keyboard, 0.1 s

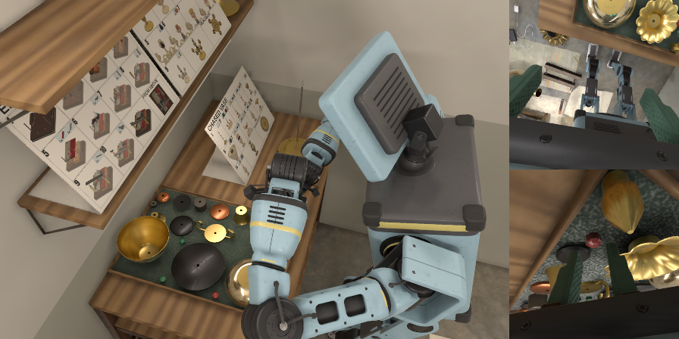R 72 1219 890, -47 85 -25, 46 -1 -89, 28. L 65 864 594, 0 100 0, 26 0 97, 110. Base. Camera 1274, -1 74 67, 100 1 0

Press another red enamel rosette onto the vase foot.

R> a1 f3
